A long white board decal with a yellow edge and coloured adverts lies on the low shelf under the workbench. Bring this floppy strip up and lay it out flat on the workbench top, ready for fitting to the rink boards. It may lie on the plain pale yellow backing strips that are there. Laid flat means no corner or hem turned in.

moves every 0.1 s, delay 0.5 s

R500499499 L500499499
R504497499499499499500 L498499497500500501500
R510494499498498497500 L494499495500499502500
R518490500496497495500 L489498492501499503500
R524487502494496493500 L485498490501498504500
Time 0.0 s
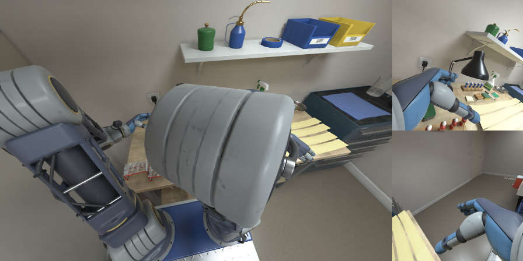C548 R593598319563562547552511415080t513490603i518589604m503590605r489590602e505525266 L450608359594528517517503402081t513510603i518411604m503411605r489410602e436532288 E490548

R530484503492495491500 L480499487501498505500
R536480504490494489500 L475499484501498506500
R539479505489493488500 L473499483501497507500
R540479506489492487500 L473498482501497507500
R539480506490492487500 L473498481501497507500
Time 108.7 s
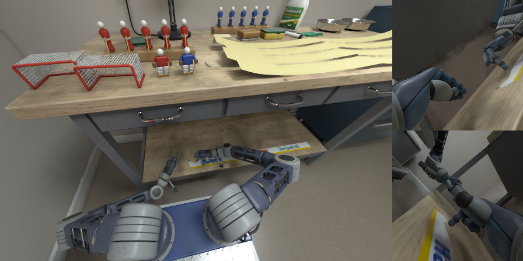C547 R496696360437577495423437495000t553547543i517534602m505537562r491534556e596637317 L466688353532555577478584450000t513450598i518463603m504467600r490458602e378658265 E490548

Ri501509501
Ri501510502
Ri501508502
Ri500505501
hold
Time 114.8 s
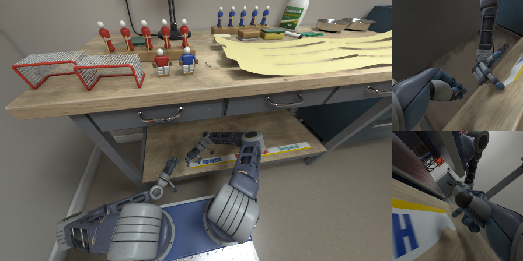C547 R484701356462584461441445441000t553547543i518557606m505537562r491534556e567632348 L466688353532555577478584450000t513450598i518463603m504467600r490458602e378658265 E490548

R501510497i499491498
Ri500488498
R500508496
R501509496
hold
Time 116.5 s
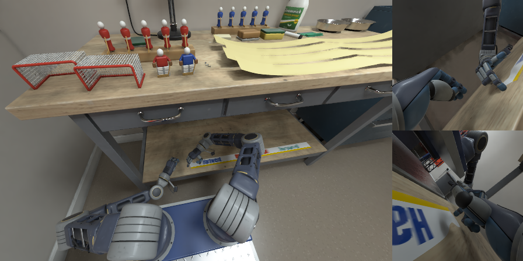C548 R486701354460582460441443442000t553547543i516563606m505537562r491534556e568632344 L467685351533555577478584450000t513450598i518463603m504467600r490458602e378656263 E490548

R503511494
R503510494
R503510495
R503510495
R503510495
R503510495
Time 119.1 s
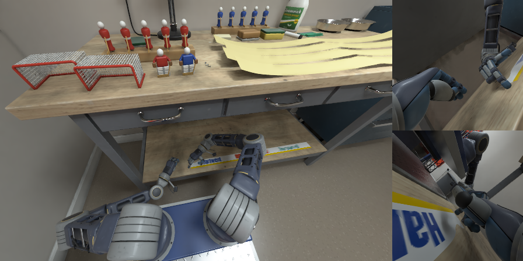C547 R488704355460582460441443442000t553547543i515569606m505537562r491534556e569634346 L466688353532555577478584450000t513450598i518463603m504467600r490458602e378658265 E490548

Ri501485499
hold
R501501498i502485499
R498494498i502486499
R495486498
R493480498
R494483499i500497500
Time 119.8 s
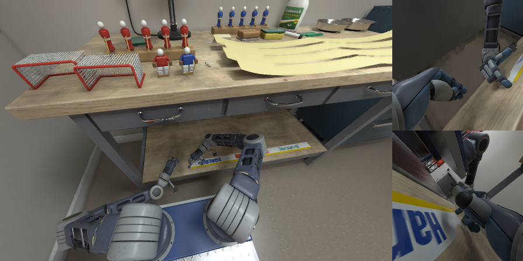C547 R489704355460583460441444442000t553547543i514571606m505537562r491534556e569634346 L466688353532555577478584450000t513450598i518463603m504467600r490458602e378658265 E490548

hold
hold
hold
Rt498497506i498489500
Rt492493515i499485499
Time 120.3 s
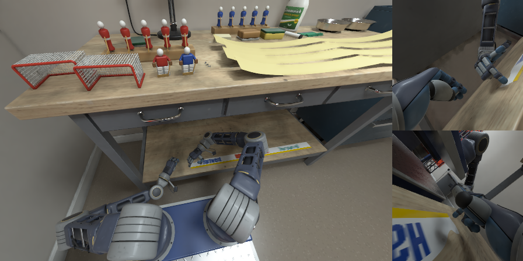C547 R487698354461584461441445441000t553547543i516557605m505537562r491534556e570629346 L466687353532555577478584450000t513450598i518463603m504467600r490458602e378658265 E490548

Rt484491520
Rt476493518i500492499
Rt472497511
hold
hold
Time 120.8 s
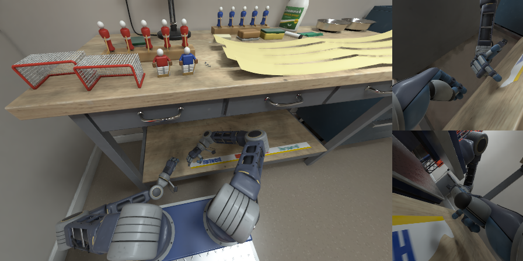C547 R487698354462584461441445441000t551543549i514548606m505537562r491534556e570629346 L466688353532555577478584450000t513450598i518463603m504467600r490458602e378658265 E490548

hold
hold
Rt504500500
Rt506499500
Rt506499500
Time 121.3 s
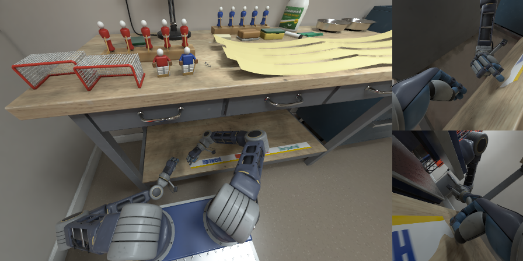C547 R487698354462584461441445441000t519537568i515541605m505537562r491534556e570629347 L466688353532555577478584450000t513450598i518463603m504467600r490458602e378658265 E490548

Rt506500499
Rt506500499
Rt506500499
Rt506500498
Rt506500498
Rt506500498
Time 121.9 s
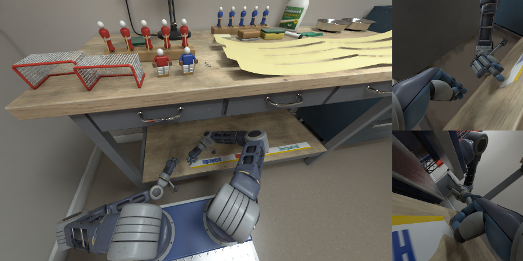C547 R487698354461584461441445441000t524536568i515541605m505537562r491534556e570629346 L466688353532555577478584450000t513450598i518463603m504467600r490458602e378658265 E490548

Rt505501498
Rt505501497
Rt505501497
Rt505501497
R498501499499499502500t505501496
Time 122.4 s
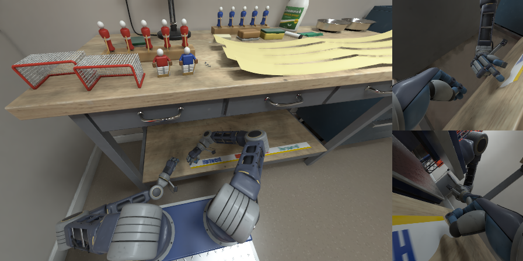C547 R487698354461584461441445441000t534536565i515541605m505537562r491534556e570629346 L466688353532555577478584450000t513450598i518463603m504467600r490458602e378658265 E490548

R496503498497497503500t504502496
R496504498496496504500t504502496
R496503499496497504500t504502496
R498502499497498502500t504502496
R499500499t503502495
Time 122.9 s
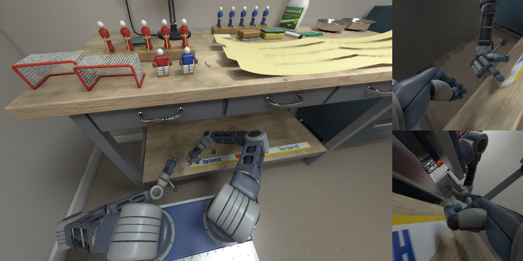C547 R487698354461584461441445441000t542538561i515541605m505537562r491534556e570630347 L466688353532555577478584450000t513450598i518463603m504467600r490458602e378658264 E490548

Rt503502495
Rt503502495
R500500500t503502495
R500502500t502502495
R501505499t502503495
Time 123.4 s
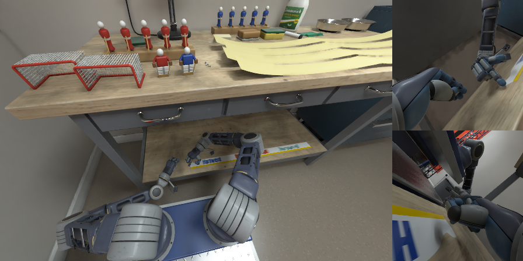C547 R485699353459579454447438442000t548541555i515541605m505537562r491534556e566634348 L466688353532555577478584450000t513450598i518463603m504467600r490458602e378658265 E490548

R501506499t501503495
R501507499
R501509499
R501510498
R500511497
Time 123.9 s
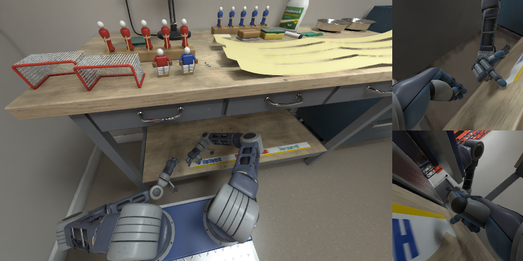C547 R485700353459579454447438441000t552544547i515541605m505537562r491534556e566635348 L466688353532555577478584450000t513450598i518463603m504467600r490458602e378658265 E490548

R500511497
R500511496
hold
R500511495
hold
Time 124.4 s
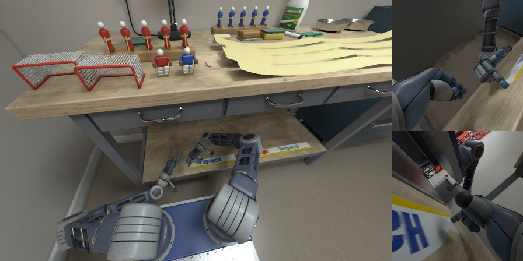C548 R486699351458578454448438442000t553547543i514546606m505537562r491534556e566634345 L467686351533555577478584450000t513450598i518463603m504467600r490458602e378656263 E490548

R500512495
hold
hold
hold
hold
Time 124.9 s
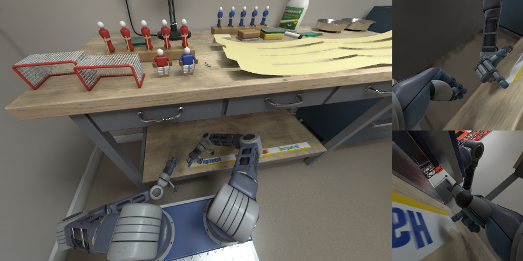C548 R487699352458578454448437442000t553547543i513549607m505537562r491534556e566634345 L467686351533555577478584450000t513450598i518463603m504467600r490458602e378656263 E490548

R500511495
R501511494
R501512494
R501511495
R502511495
R502511494
R502511494
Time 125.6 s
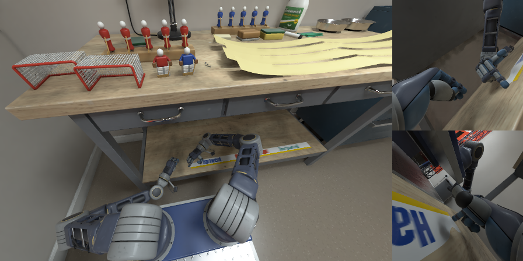C548 R487700352458578454448437442000t553547543i513551607m505537562r491534556e566634345 L467685351533555577478584450000t513450598i518463603m504467600r490458602e378656263 E490548

R502511495
R502511495
R503511495
R503512495
hold
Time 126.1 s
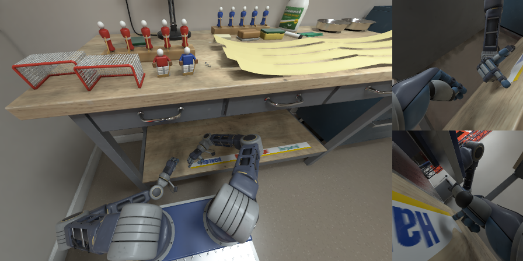C548 R488700351457578454448437442000t553547543i512554608m505537562r491534556e567634344 L467685351533555577478584450000t513450598i518463603m504467600r490458602e378656263 E490548

hold
hold
R501511495
R502511495
R503511495
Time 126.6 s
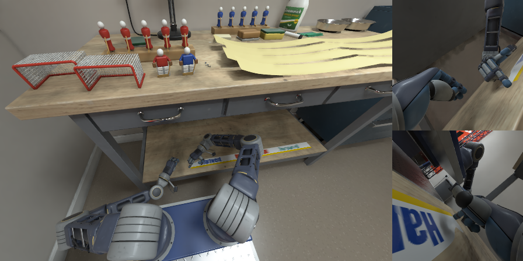C548 R489701351457577453448437443000t553547543i512557608m505537562r491534556e567635344 L467685351533555577478584450000t513450598i518463603m504467600r490458602e378656263 E490548

R503512495
R503512495
R503511495
R503511495
R503512495
R503512495
R503512495
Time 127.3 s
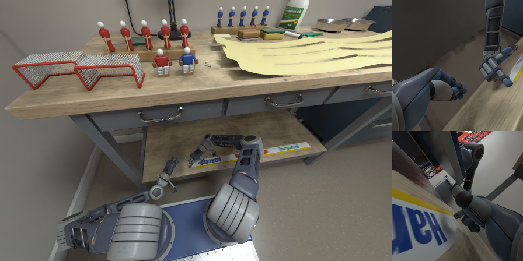C548 R489701351457577453448437443000t553547543i512559608m505537562r491534556e568635344 L467685351533555577478584450000t513450598i518463603m504467600r490458602e378656263 E490548

R504512495
hold
hold
R502511496
hold
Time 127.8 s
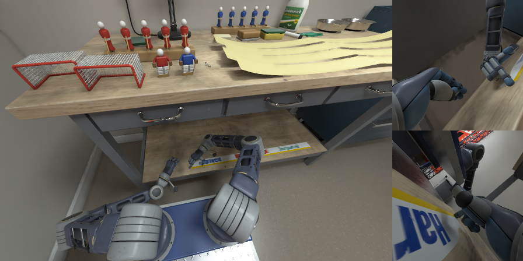C548 R490701350457577453448436443000t553547543i511562608m505537562r491534556e568635343 L467685351533555577478584450000t513450598i518463603m504467600r490458602e378656263 E490548

hold
R502511496
R503512496
R504512495
hold
R503512495
R504512495
R504512495
R504512495
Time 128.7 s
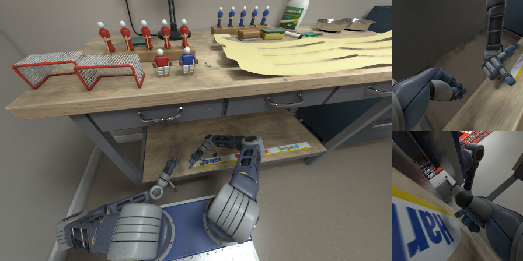C548 R491702350457577453448436443000t553547543i511564608m505537562r491534556e569635343 L467685351533555577478584450000t513450598i518463603m504467600r490458602e378656263 E490548

R504512495
R504512495
R505512495
hold
R505511494
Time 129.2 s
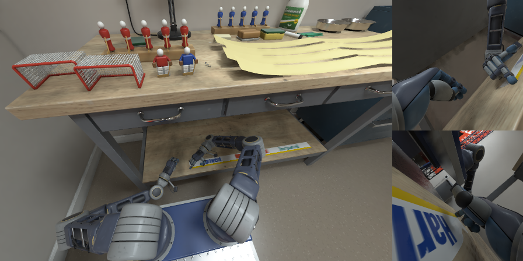C548 R491702350457577453448436443000t553547543i511566608m505537563r491534556e569635343 L467685351533555577478584450000t513450598i518463603m504467600r490458602e378656263 E490548

hold
hold
hold
R505511494
hold
